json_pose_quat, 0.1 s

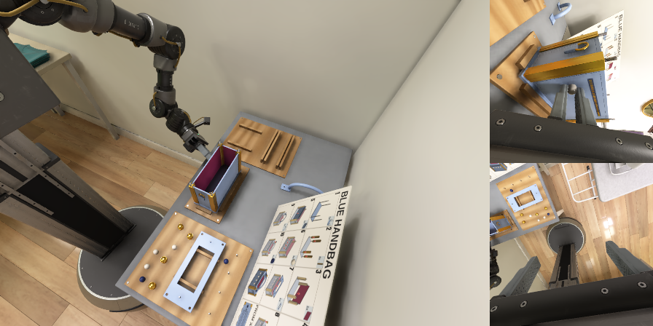R 336 -154 516, 0 0 -100, 0 -100 0, 110. L 330 404 76, 94 -26 -21, 6 -49 87, 14. Camera 676 56 735, -29 50 -82, 85 53 2
{"right": {"position": [0.336, -0.154, 0.516], "rotation": [0.000, 1.000, 0.000, 0.000], "gripper": 0.110}, "left": {"position": [0.330, 0.404, 0.076], "rotation": [0.394, 0.712, 0.312, 0.490], "gripper": 0.014}}

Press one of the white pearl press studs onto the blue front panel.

{"left": {"position": [0.335, 0.405, 0.075], "rotation": [0.394, 0.712, 0.313, 0.490], "gripper": 0.000}}
